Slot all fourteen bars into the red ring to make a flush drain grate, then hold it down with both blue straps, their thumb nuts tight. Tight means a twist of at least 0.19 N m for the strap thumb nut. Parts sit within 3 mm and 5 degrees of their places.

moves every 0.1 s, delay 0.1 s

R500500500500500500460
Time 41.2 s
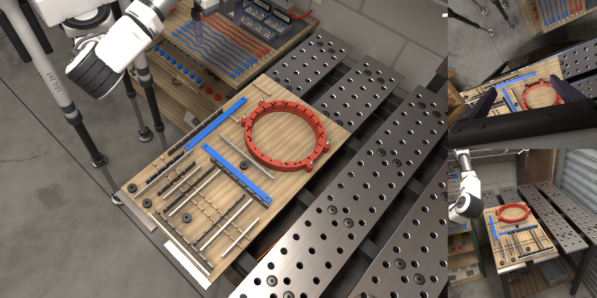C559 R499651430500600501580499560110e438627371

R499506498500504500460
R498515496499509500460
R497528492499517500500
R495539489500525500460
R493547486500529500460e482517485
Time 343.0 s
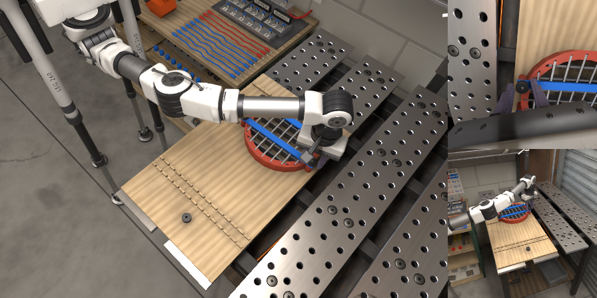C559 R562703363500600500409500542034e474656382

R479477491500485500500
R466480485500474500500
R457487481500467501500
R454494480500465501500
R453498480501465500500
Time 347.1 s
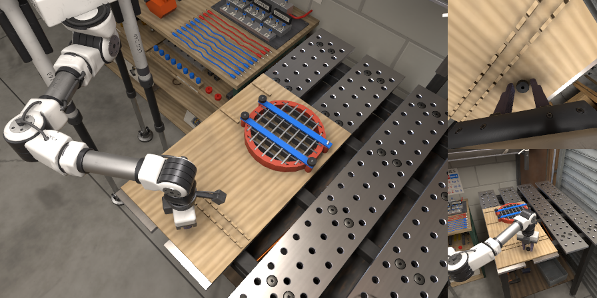C559 R480712326500600500519500402023e394664356

hold
hold
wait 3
R500489500
R501476501
R508464505500497500500
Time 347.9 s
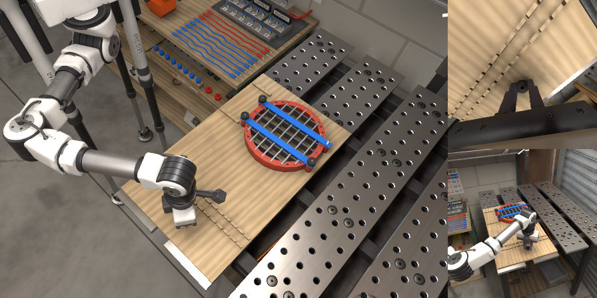C559 R480707326500600500519500402023e394661356

R516460511500492500500e516473502
R528470519500481500500e524473502
R538484526500470500500e531484500
R544495529500464500500
R545499530501463500500
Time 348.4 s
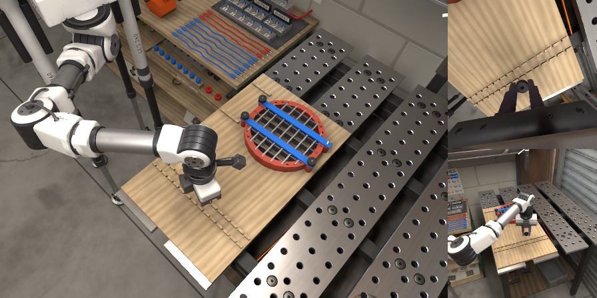C559 R495694337500600500556500417023e408652356

R544500530501464500500
R544500530500464500500
R544500530500464500500
R544500530500464500500
R544500530500463499500
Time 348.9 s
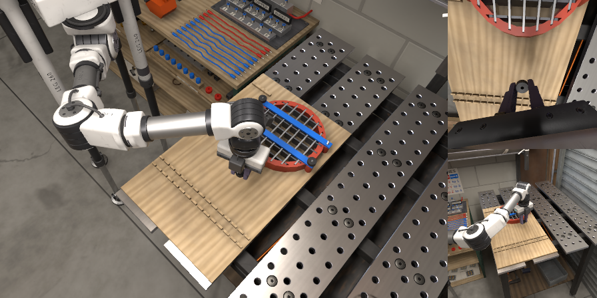C559 R518694353499600500595501469023e429653358

R544500530500463499500
R544500530500464500500
R545500530500464500500
R545500531500463500500
R544500531500463499500
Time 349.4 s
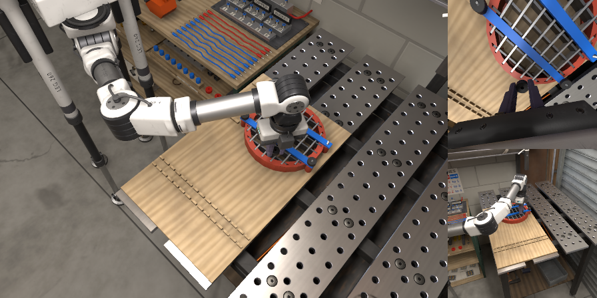C559 R541694370499600500594500535023e453654366

R544500530500464499500
R544500529500464499500
R543500529500465500500
R539500527499468500500
R530500521499475499500
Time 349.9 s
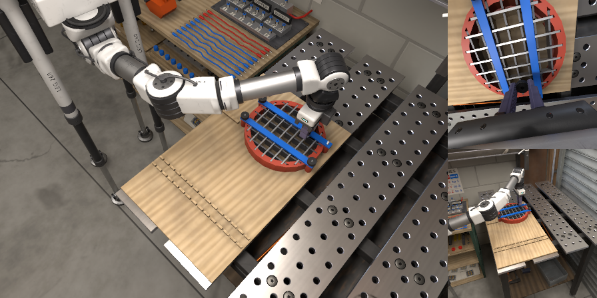C559 R563695385499600500555500584023e475655384

R520499513500483499500
R509499506500491500500
R503500502500497500500
hold
hold
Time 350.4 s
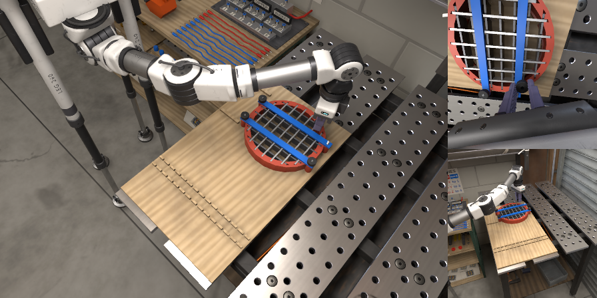C559 R569694389500600500540500591023e480655389

B501500500
B509500500
B522500500
B533500500
B531500500
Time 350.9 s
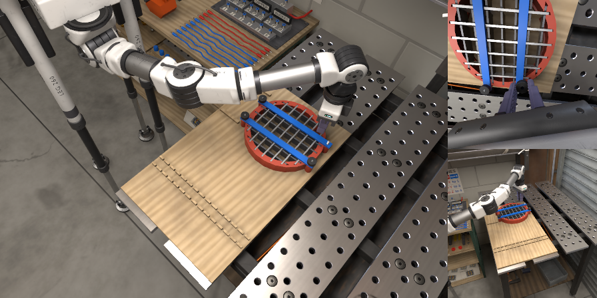C559 R573694383500600500541500591023e484654383

B518500500
hold
hold
hold
hold
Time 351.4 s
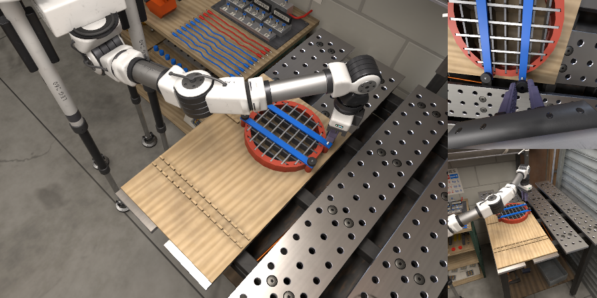C559 R576694380500600500541500591023e487654380

hold
hold
hold
hold
R501505500
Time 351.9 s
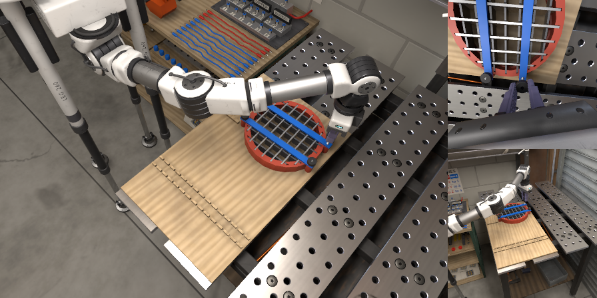C559 R576694379500600500541500591023e487655380

R501508500
R500507500
R500503499
hold
hold
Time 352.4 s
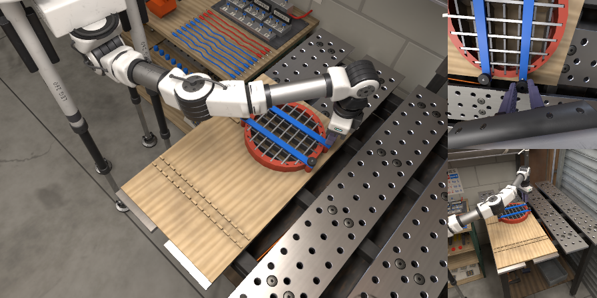C559 R576697379500600500541500591023e487656379

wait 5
R500501500
R500502501
R500505501
R499507500
R499508500
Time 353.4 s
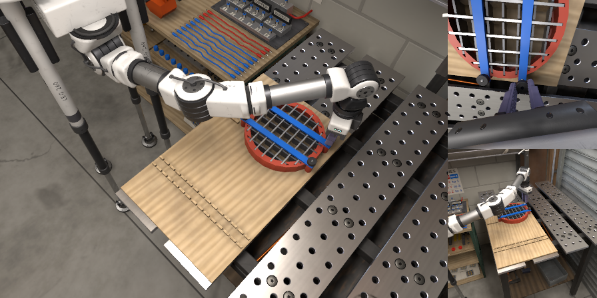C559 R576699379500600500541500591023e487657378

R500507500
R500509500
R500509501
hold
hold
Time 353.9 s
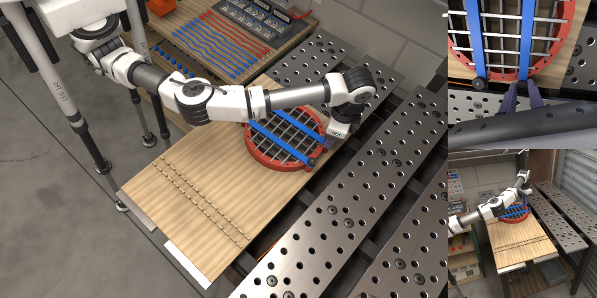C559 R576702379500600500541500591023e486658378

R499500501500523500500
R499500501500547500500
R499500501500558500500
R499500501500558500500
R500500501500558500500
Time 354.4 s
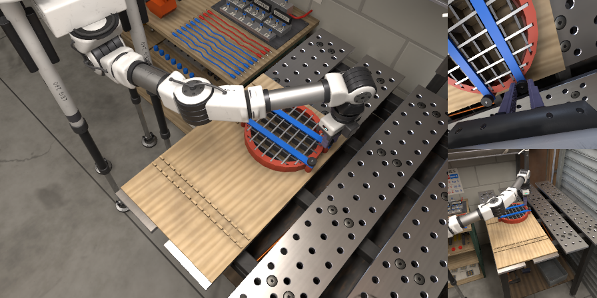C559 R576702379500600500592500540023e486658378

R500500501500559500500
R500500501500559500500
R500500501500559500500
R500500501500558500500
R500500501499558500500
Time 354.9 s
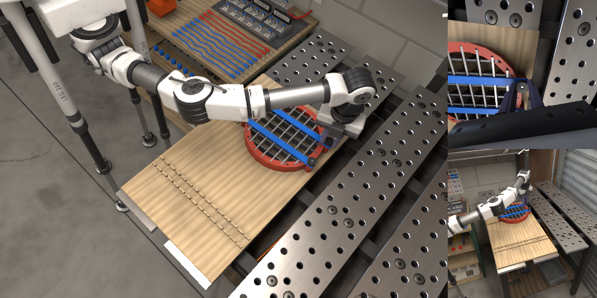C559 R576702379500600501580500440023e486657378

R501500501499558500500
R501500501500558500500
R501500501499558500500
R501500501499558500500
R501500500499559499500
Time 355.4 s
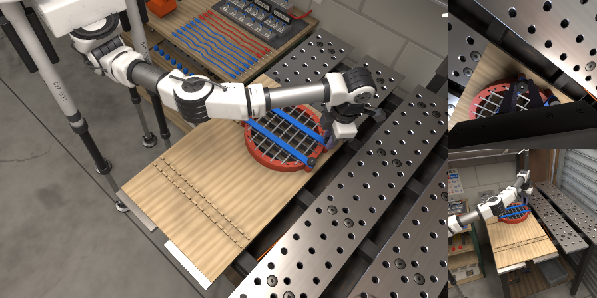C559 R576702379500600501487501401023e486656378

R501500500499559499500
R501500500499558500500
R501500500499558500500
R501500500499558500500
R501500500499558500500
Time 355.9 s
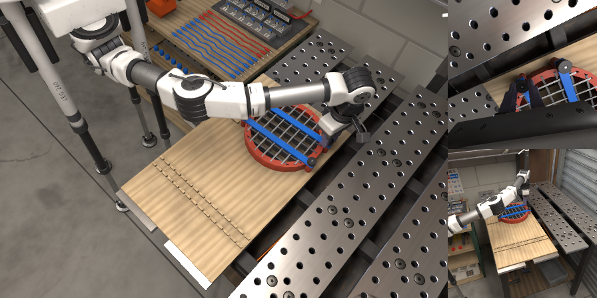C559 R576702380500600501407500462023e486655378

R500500500499558500500
R500500500499559500500
R500500500499559500500
R500500500499558500500
R500500500500558500500
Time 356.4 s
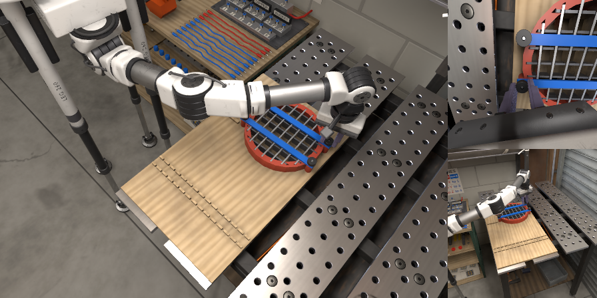C559 R576702379500600500422500562023e486653378

R500500500500554500500
R499500500500535501500
hold
hold
hold
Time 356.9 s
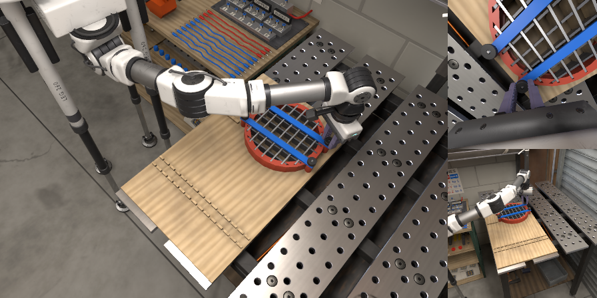C559 R576702379500600500463500593023e486653379

R499500500500497500510
R499500500500490500500
R499500500500470501500
R499500500500451501500
R500500500500441500500
R500500500500440500500
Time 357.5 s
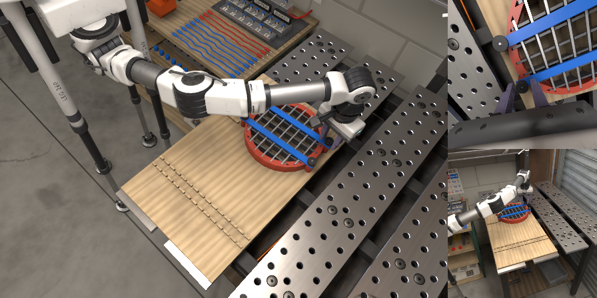C559 R576702379500600500423500564033e486653378

R500501500500440500500
R500501500500440500500
R500500500500440500500
R500500500501440500500
R500500500501440500500
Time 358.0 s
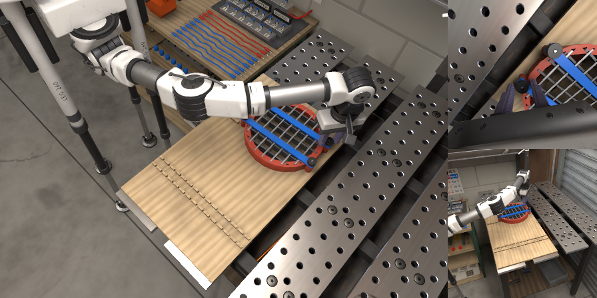C559 R576702380500600500408500461033e486655378

R500500500500440500500
R500499500500440500500
R500500500500440500500
R500500500500440500500
R500500500500440500500
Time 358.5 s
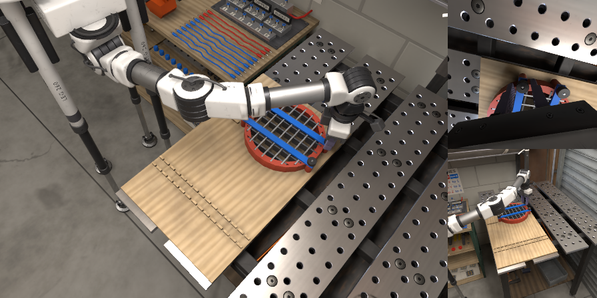C559 R576702380500600500492500400033e486656378

R500500500500439500500
R500500500500439500500
R500500499500440500500
R500500500501440500500
R500501500501440501500
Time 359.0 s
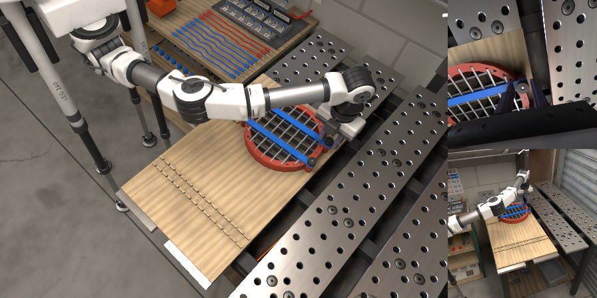C559 R576702379500600500585500447033e486657377

R500500500500440501500
R500500500500440500500
R500500500500440500500
R500500500500440500500
R500500500500440500500
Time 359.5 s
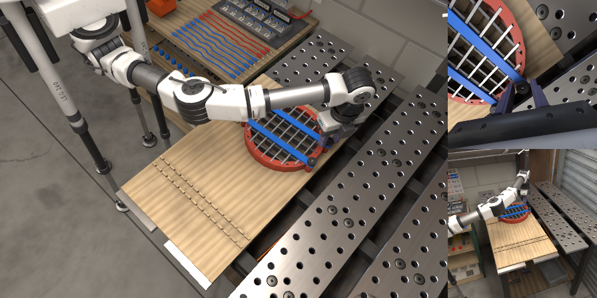C559 R576702379500600500586500550033e486657378

R500500500500440500500
R500500500500444500500
R500500500500464501500
R500500500500486501500
hold
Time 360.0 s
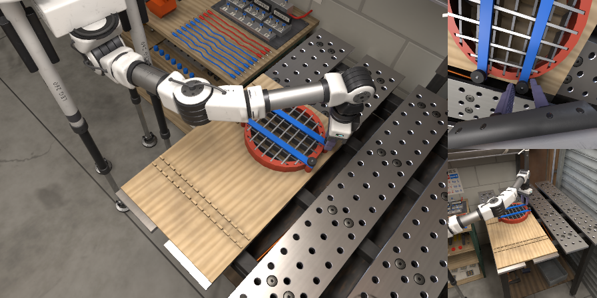C559 R576702379500600500518500598033e486658378

hold
R500500500500504500467
R500500500500510500500
R500500500500529500500
R500500500500548499500
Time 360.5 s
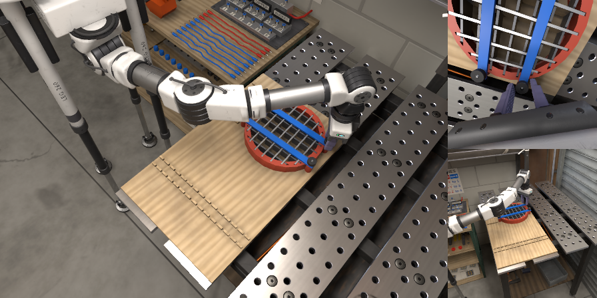C559 R576702379500600500528500596031e486658378

R500500500500558499500
R500500500500560500500
R500500500500560500500e500502500
R500500500500560500500
R500500500500560500500
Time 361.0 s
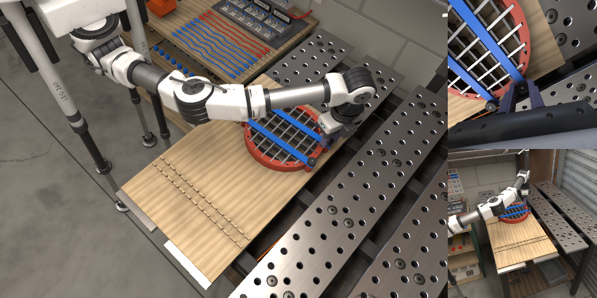C559 R576702379500600500597500524024e486658378

R500500500499560500500
R500500500499560500500
R500500500499561500500
R500500500500561500500
R500500500499560500500
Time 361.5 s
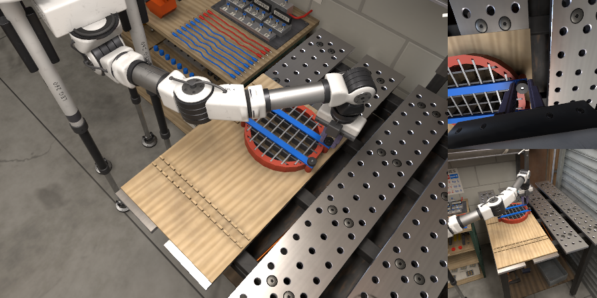C559 R576702379500600501566501425024e486657378

R500500500499560500500
R500500500499560500500
R500500500499560500500
R500500500499560500500
R500500500499560500500
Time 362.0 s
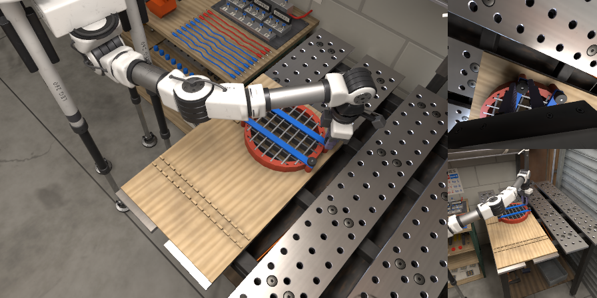C559 R576702379500600501464501407024e486656378

R500500500499561500500
R500500500499561500500
R500500500499560500500
R500500500499560501500
R500500501500560501500
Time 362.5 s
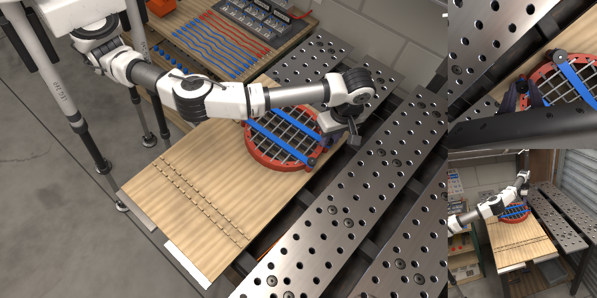C559 R576702379501600501401501489024e486655378

R500500501500560500500
R500500501500560500500
R500500500500560500500
R500500500500556500500
R500500500500536500500
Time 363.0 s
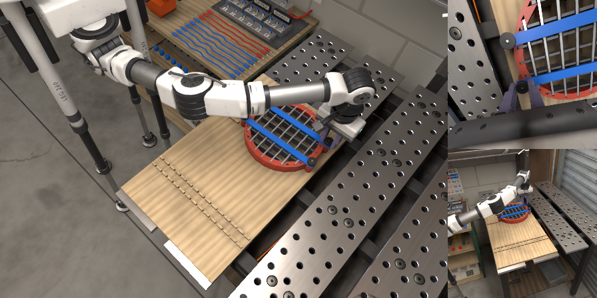C559 R576702379500600500444500583024e485653378

R500500501500514500500
R500500501500503500500
hold
hold
R500500500500496500510
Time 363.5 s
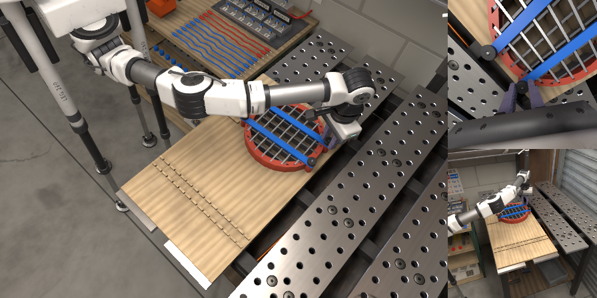C559 R576702379500600500464500593024e485653378

R500500500500489500500
R500500500500471500500
R500500501500452500500
R500500500500442500500
R500500500500440500500
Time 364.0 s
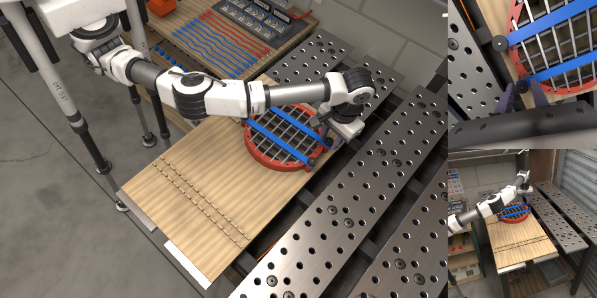C559 R576702380500600500423500564034e485654378

R500500499500440501500
R500500500500439500500
R500500500500439500500
R500500500500440500500
R500500500500440500500
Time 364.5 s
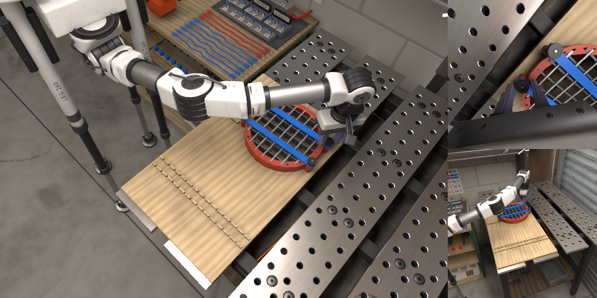C559 R576702379500600500408500461034e486655378

R500500500500440500500
R500500500500440500500
R500500500500440500500
R500500500501439500500
R500500500501439500500
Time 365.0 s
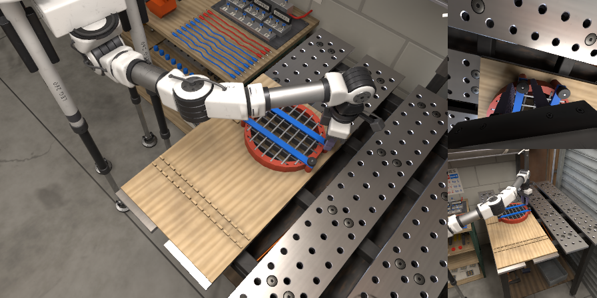C559 R576702380500600500492500400034e486656378

R500500500500440500500
R500500500500440500500
R500500500500440500500
R500501500500440500500
R500501500500440500500
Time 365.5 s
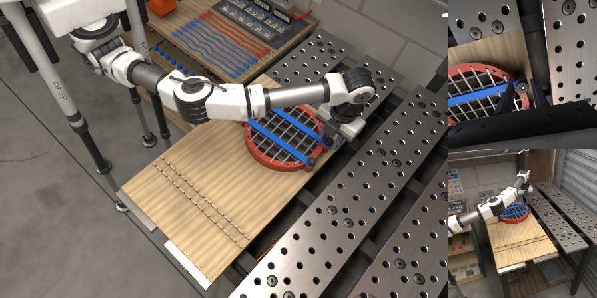C559 R576702380500600500585500447034e486657377

R500500500500440500500
R500499500500440500500
R500499500500439501500
R500500500500439501500
R500500500500440500500
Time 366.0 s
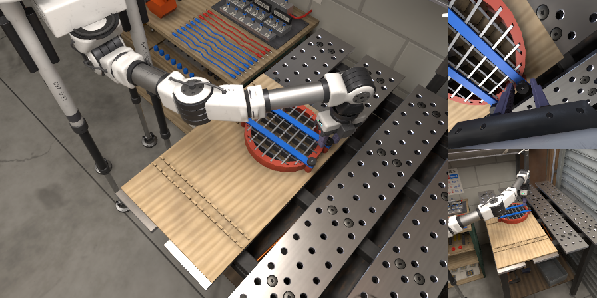C559 R576702379500600500586500551034e486657378

R500500500501440500500
R500500500500444500500
R500500500500464500500
R500500500500486500500
hold
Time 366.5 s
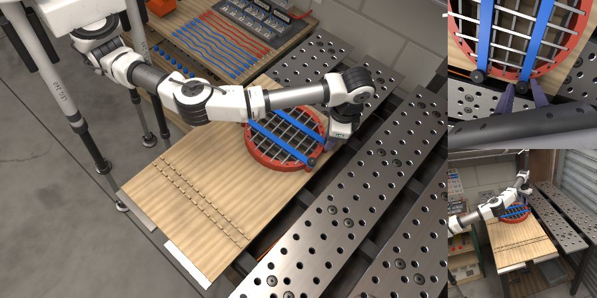C559 R576702379500600500517500599034e486658377

hold
R500500500500504500466
R500500500500510500500
R500500500500529500500
R500500500500548500500
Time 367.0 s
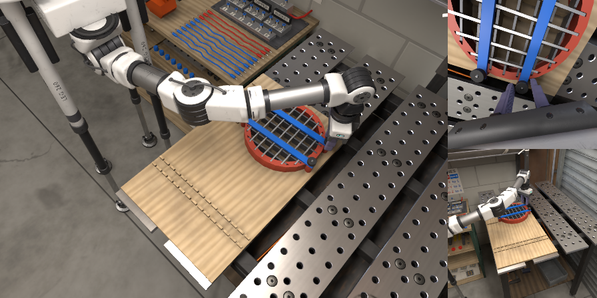C559 R576702379500600500527500596034e486658377

R500500500500558500500
R500500500500560500500
R500500500500560500500e501502500
R500500500500560500500
R500500500500560500500
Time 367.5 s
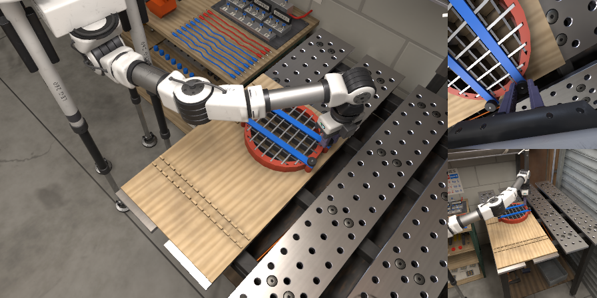C559 R576702379500600500597500525023e486658377

R500500500500560500500
R500500500500561500500
R500500500499561500500
R500500500499560500500
R500500500499560500500
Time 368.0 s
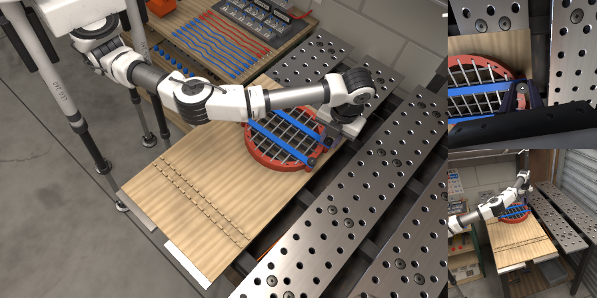C559 R576702379500600500566500425023e486657378

R500500500500560500500
R500500500500560500500
R500500500499560500500
R500500500499561500500
R500500500499561500500
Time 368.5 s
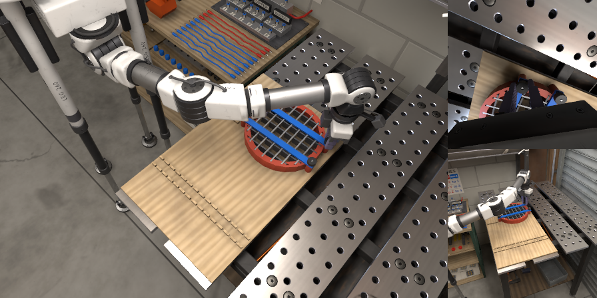C559 R576702379500600501465501406023e486656378

R500500500499560500500
R500500500499560500500
R500500500499560500500
R500500500499560500500
R500500500500560500500
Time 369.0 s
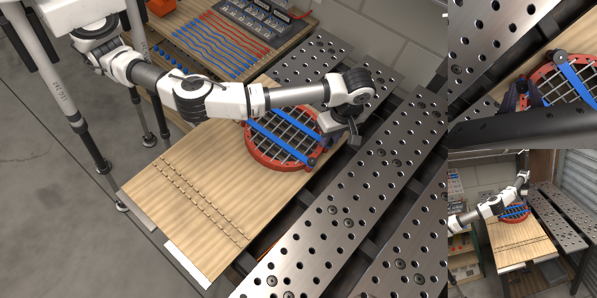C559 R576702379500600500401500488023e486655378

R500500500500561500500
R500500501500561500500
R500500501500560500500
R500500501500556500500
R500500500500536500500
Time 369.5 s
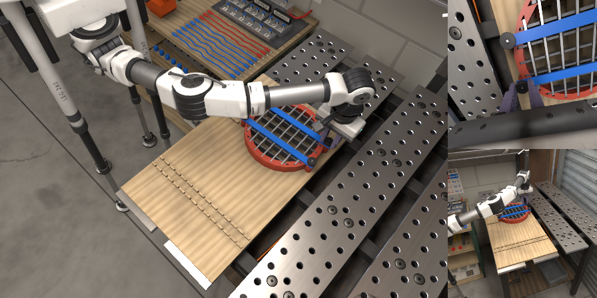C559 R576702379500600500443500582023e485653378

R500500500500514500500
hold
hold
R500500501500497500510
R500500501500490500500
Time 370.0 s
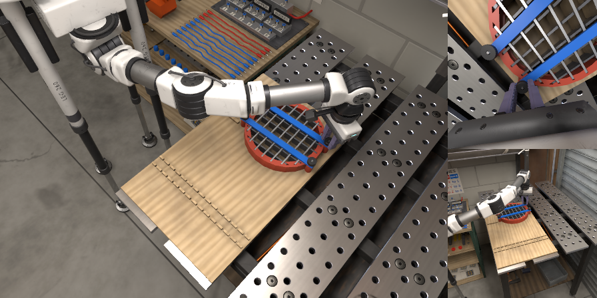C559 R576702379500600500462500593023e485653378

R500500500500471500500
R500500500500451500500
R500500500500442500500
R500501500500440500500
R500501500500440500500
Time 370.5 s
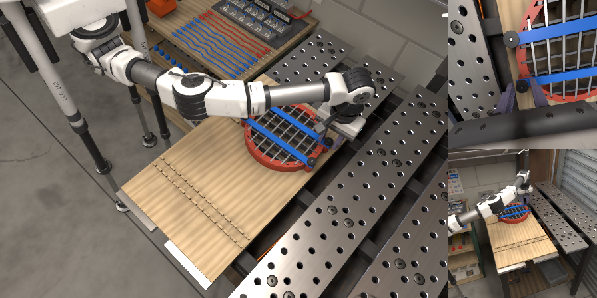C559 R576702380500600501411500545033e486654378

R500500500500440500500
R500500500500440500500
R500500500500440500500
R500500500500439500500
R500499500500439500500
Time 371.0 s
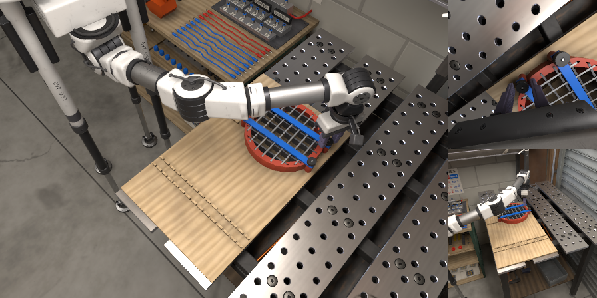C559 R576703380500600500419500442033e486655378

R500500500500440500500
R500500500500440500500
R500500500500440500500
R500500499500440500500
R500500499500440500500
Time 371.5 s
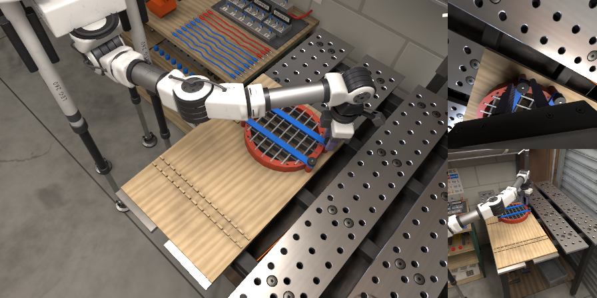C559 R576702380500600500514500401033e486656378

R500500500500440500500
R500500501500440501500
R500500500500440501500
R500500500501440500500
R500500500501440500500
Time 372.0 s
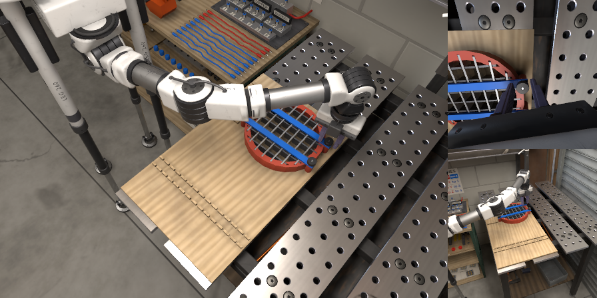C559 R576702379500600500594500467033e486657378

R500500500500440500500
R500500500500439500500
R500500500500439500500
R500500500500440500500
R500500500500440501500
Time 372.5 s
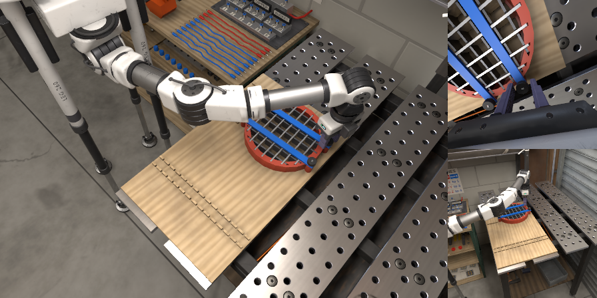C559 R576702379500600500573500568033e486658377

R500500500500444501500
R500500500500464500500
R500500500500486500500
hold
hold
